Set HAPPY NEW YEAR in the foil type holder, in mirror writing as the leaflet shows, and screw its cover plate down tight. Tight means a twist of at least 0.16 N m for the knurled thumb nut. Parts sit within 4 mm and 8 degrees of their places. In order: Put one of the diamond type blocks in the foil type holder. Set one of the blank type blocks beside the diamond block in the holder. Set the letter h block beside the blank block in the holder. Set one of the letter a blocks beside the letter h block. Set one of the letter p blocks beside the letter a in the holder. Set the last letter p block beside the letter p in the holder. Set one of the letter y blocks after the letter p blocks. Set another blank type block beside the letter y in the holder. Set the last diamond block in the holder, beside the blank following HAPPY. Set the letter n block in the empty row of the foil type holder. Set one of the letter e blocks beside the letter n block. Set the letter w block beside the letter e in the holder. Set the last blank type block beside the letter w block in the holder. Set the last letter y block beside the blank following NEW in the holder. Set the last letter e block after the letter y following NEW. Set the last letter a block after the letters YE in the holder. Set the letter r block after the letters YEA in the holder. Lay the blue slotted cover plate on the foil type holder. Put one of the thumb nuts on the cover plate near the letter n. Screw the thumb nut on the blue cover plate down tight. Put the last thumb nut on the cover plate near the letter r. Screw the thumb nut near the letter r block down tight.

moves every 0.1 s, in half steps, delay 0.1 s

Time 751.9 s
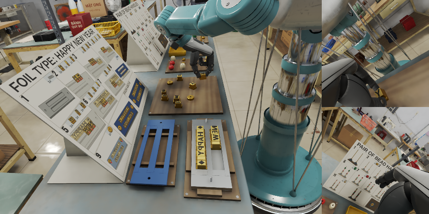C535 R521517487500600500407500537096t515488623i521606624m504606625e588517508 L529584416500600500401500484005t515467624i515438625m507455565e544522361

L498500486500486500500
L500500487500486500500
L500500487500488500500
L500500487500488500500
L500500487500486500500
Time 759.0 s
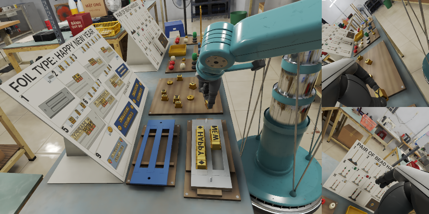C535 R521517487500600500407500537096t515488623i521606624m504606625e588517508 L527584369500600500516500401006t515467625i515438625m507455565e584510312

L500500487500486500500
L501500488500488500500
L500500487499488502500
L500502487500486500500
L500502487500486500500
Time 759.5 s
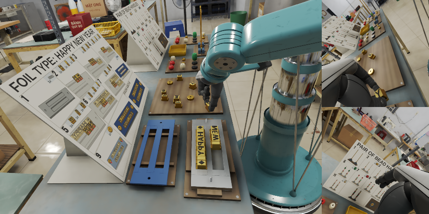C535 R521517487500600500407500537096t515488623i521606624m504606625e588517508 L527584366500600500528500404006t515467625i515438625m507455565e588509311

L501500486500486500500
L499500484500488500500
L499500484500488500500
L500500487500488500500
L499498492500490500500
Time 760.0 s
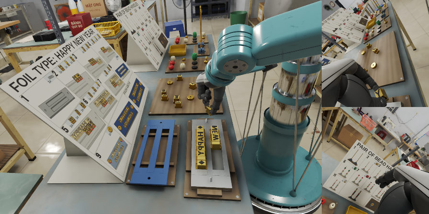C535 R521517487500600500407500537096t515488623i521606624m504606625e588517508 L526584362500600501540501408006t515467625i515438625m507455565e592508311

L501500496
L501500498500496500500
hold
hold
hold
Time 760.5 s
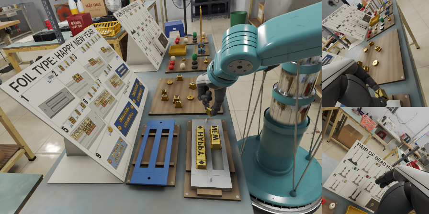C535 R521517487500600500407500537096t515488623i521606624m504606625e588517508 L527584361500600501543501410006t515467625i515438625m507455565e593508311

L501500498
L501500496500498500500
L499500494500494500500
L499500492500492500500
L498500489500490500500
L498500486500488500500
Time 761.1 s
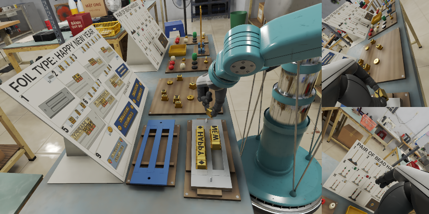C535 R521517487500600500407500537096t515488623i521606624m504606625e588517508 L526584359500600501548501412006t515467625i515438625m507455565e595508311

L498500486499486502500
L500500487499486502500
L501500488500486500500
L498498486498488499500
L497498488500488500500
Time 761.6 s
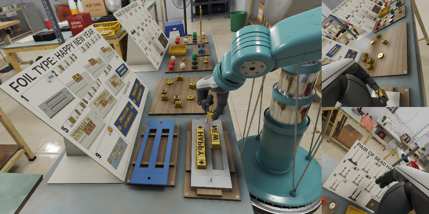C535 R521517487500600500407500537096t515488623i521606624m504606625e588517508 L526584356500600500558500419006t515467625i515438625m507455565e599508312

L498500489500486500500
L501500488500486500500
L500498487500488500500
L501500488500488500500
L501500488500486500500
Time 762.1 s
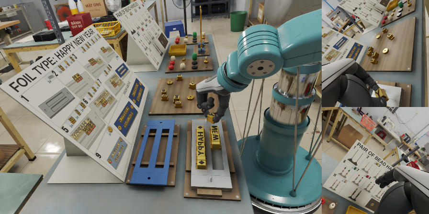C535 R521517487500600500407500537096t515488623i521606624m504606625e588517508 L526584353500600500566500425006t515467624i515438625m507455565e602508313

L500500487500486500500
L498500486500486500500
L498500486500486500500
L500500487500488500500
L501500488500488500500
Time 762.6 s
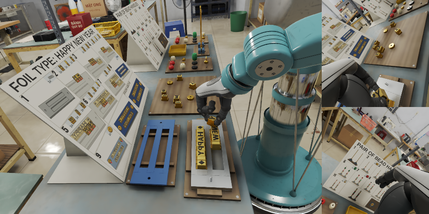C535 R521517487500600500407500537096t515488623i521606624m504606625e588517508 L526584350500600501576501435006t515467624i515438625m507455565e606509314

L501498486499486502500e512500504
L501498486499486502500
L501500486500488500500
L500502487500488500500
L500502487498486499500
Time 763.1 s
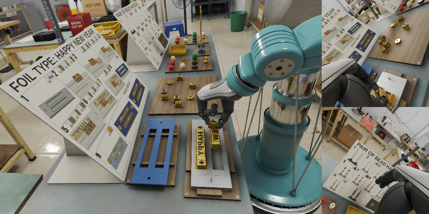C535 R521517487500600500407500537096t515488623i521606624m504606625e588517508 L526584346499600501583501444006t515467624i515438625m507455565e609510316

L498500486500486500500
L498498486500486500500t501493498e513514520
L498500486500488500500e515518526
L498500486500488500500e515520526
L500500487500486500500e514518525
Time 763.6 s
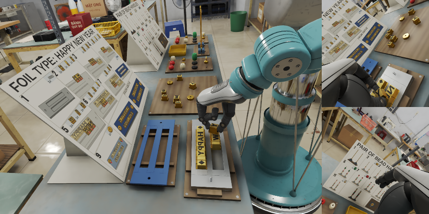C535 R521517487500600500407500537096t515488623i521606624m504606625e588517508 L525584342500600500589501455005t515467624i515438625m507455565e613514322

L500502487500486500500e512518527
L500500487500486500500e511518528
L500500487498488499500e510518527
L500500487500488500500e510518527
L500500487500486500500e508516529
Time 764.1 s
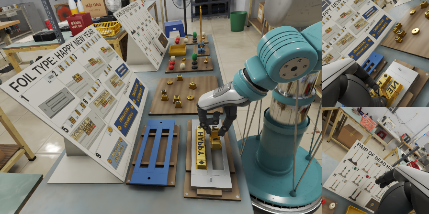C535 R521517487500600500407500537096t515488623i521606624m504606625e588517508 L525585338500600501594500467005t515467624i515438625m507455565e616519329

L498500486500486500500e507516528
L498500486500488500500e504516528
L499502484500486500500e504516528
L500500487497486500500e504516528
L500500487498486499500e503512522
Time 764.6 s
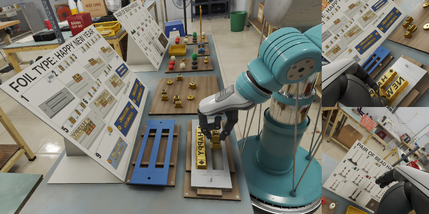C535 R521517487500600500407500537096t515488623i521606624m504606625e588517508 L525585335500600501598500478005t515467624i515438625m507455565e617522335

L500498487500488500500
L499500484500488500500
L501502486500488500500
L500504490500490500500
L499506492500492500500e499512522
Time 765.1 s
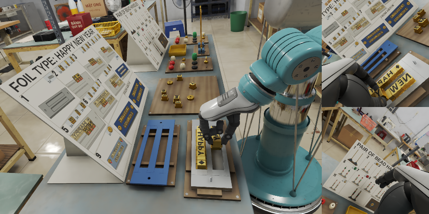C535 R521517487500600500407500537096t515488623i521606624m504606625e588517508 L525585331500600500599500490005t515467624i515438625m507455565e618524339

L499508494
L500510500
L502510501
L502508501
hold
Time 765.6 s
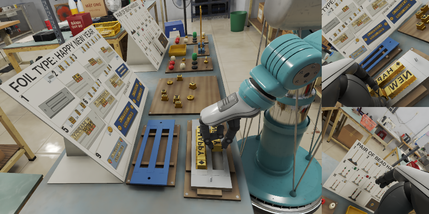C535 R521517487500600500407500537096t515488623i521606624m504606625e588517508 L525587331500600500600500491005t515467624i515438625m507455565e617526342

L499502502
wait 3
L500500500
hold
L499502502499500502500
L498502503
L498502503
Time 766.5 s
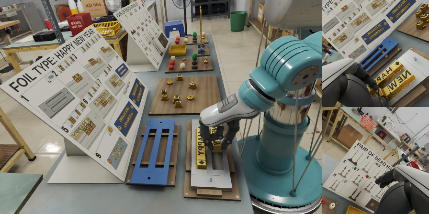C535 R521517487500600500407500537096t515488623i521606624m504606625e588517508 L525588331499600500600501492005t515467624i515438625m507455565e617526343

hold
hold
hold
L501500498
L503502500
L503502500
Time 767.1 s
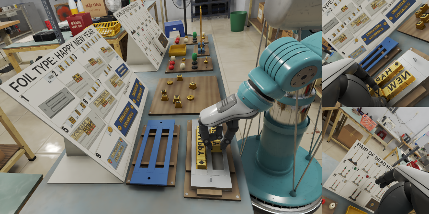C535 R521517487500600500407500537096t515488623i521606624m504606625e588517508 L525588331499600500600501491005t515467624i515438625m507455565e617526343

L503500500
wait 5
L499500502
hold
hold
hold
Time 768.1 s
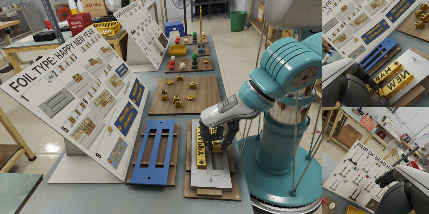C535 R521517487500600500407500537096t515488623i521606624m504606625e588517508 L525588331499600500600501491005t515467624i515438625m507455565e617526343

hold
L499502502
hold
L499504502
L499504502
L500506500
hold
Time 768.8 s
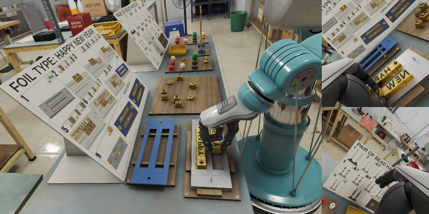C535 R521517487500600500407500537096t515488623i521606624m504606625e588517508 L525589331499600500600501491005t515467624i515438625m507455565e617527343

L500502500
L500502500
hold
hold
hold
L499500502
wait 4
L500500503
L500498503
hold
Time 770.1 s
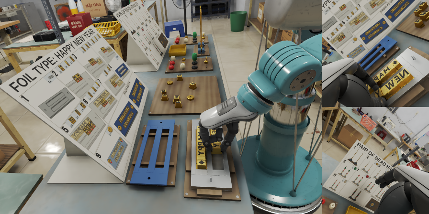C535 R521517487500600500407500537096t515488623i521606624m504606625e588517508 L525590332499600500600501491005t514467624i515438625m507455565e617527344

hold
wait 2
Lt501496499i500503499
L500500500t499500500i500501500
Lt500501500i500499500
Lt500502500i500498500
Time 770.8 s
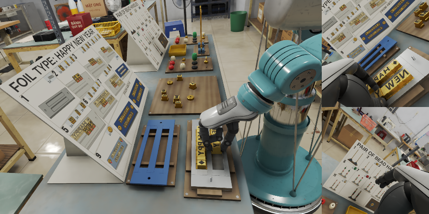C535 R521517487500600500407500537096t515488623i521606624m504606625e588517508 L525590332499600500600501491007t514468624i515437625m507455565e617527344

Lt501502500i500498500
hold
Lt501502500i500500499m500500502
Li499500500m500499503
Li500499500m500501507
hold
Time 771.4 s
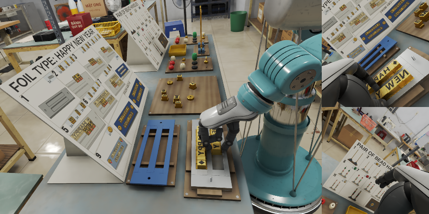C535 R521517487500600500407500537096t515488623i521606624m504606625e588517508 L525590332499600500600501491011t515471624i515436625m507455566e617527344

Lm499500503
Lm500500502
Lm500500502
L500498500
L500494500
L500490500
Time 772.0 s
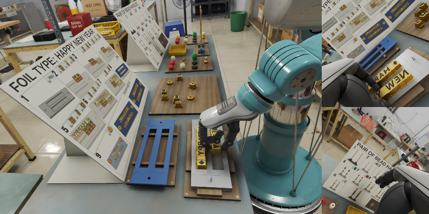C535 R521517487500600500407500537096t515488623i521606624m504606625e588517508 L525589332499600500600501491011t515471624i515435625m507456573e617527343

L500486500m500500501
L502484501
L502480501
L500478503
L498480503500504500500
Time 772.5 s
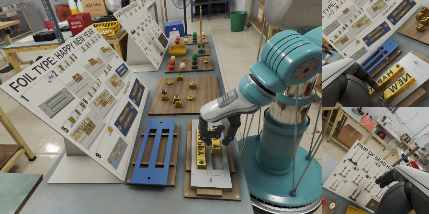C535 R521517487500600500407500537096t515488623i521606624m504606625e588517508 L525585332499600500600501491011t515471624i515435625m507456574e618526343

L495486506500510500500
L496492509500516500500e497488470
L494494511500524500500t501503500i500498500
L493498512500530500500
L494500515500532500500t500502500
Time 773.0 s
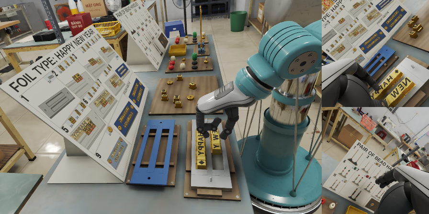C535 R521517487500600500407500537096t515488623i521606624m504606625e588517508 L524582334499600500597501474014t515473624i516433625m507456574e616523336

L494500518500532500500
L494500518500532500500
L494502518500532500500
L493502520500532500500
L493500520501532498500
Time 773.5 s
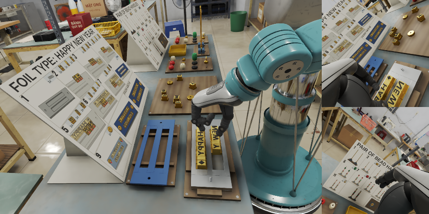C535 R521517487500600500407500537096t515488623i521606624m504606625e588517508 L522582339499600499585501447014t515474624i516433625m507456574e611520328

L493500520501532498500
L493500520500532500500
L493500520500532500500
L491500518500532500500
L491500518500532500500
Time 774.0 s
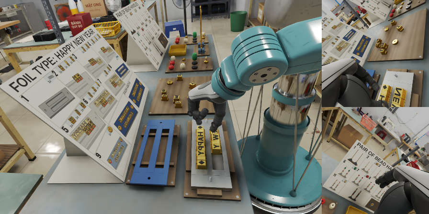C535 R521517487500600500407500537096t515488623i521606624m504606625e588517508 L520582344499600500565500424014t515474624i516433625m507456574e603518322

L496500519500532500500
L496500519500532500500
L496500519501532498500
L493500520501532498500
L492500517500532500500
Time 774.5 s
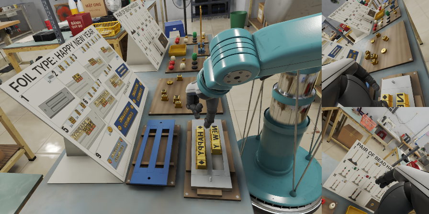C535 R521517487500600500407500537096t515488623i521606624m504606625e588517508 L518583350500600500540500408014t515474624i516433625m507456574e593517319

L492500517500532500500
L494498518500532500500
L494498518500532500500
L494500518500532500500
L492500517500532500500
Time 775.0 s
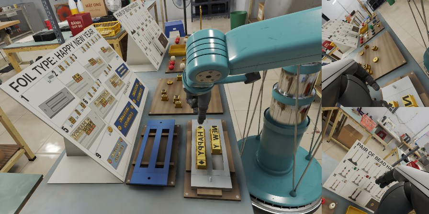C535 R521517487500600500407500537096t515488623i521606624m504606625e588517508 L517582354499600500514500401014t515474624i516433625m507456574e585517318

L492500517500532500500
L492500517500532500500
L492500517498532499500
L491500518500532497500
L491498518501532498500
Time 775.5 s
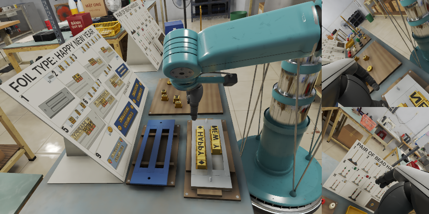C535 R521517487500600500407500537096t515488623i521606624m504606625e588517508 L515583359500600500482500402014t515474624i516433625m507456574e572516321

L491498518500532500500
L493500520500532500500
L493500520500532500500
L493502520500532500500
L493502520500532500500
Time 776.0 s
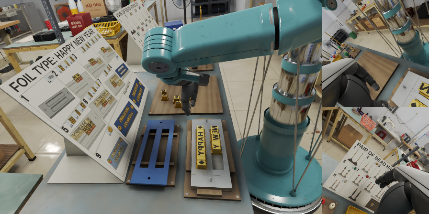C535 R521517487500600500407500537096t515488623i521606624m504606625e588517508 L512582364500600500453500412014t515474624i516433625m507456574e562516325

L494500518500532500500
L492498517500532500500
L491498518500532500500
L492498521500532500500
L494498521500530500500
